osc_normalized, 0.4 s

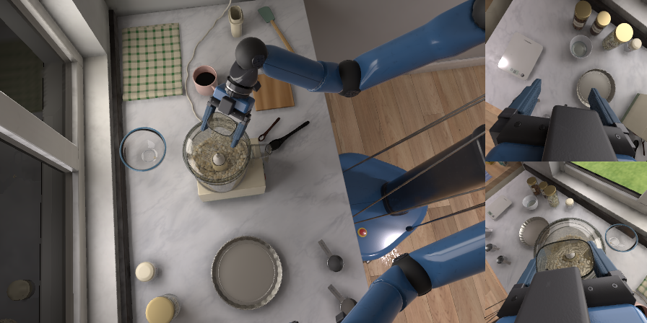R 714 -111 376, 44 55 -71, 78 -62 0, 81. L 619 434 334, 39 16 -91, 37 -93 0, 94. Camera 700 232 1264, -4 -28 -96, -99 14 0

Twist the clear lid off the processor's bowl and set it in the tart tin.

[-0.003, 0.000, 0.044, 0.000, 0.000, 0.000, -0.51, 0.000, -0.001, 0.000, 0.000, 0.000, 0.000, -1.00]
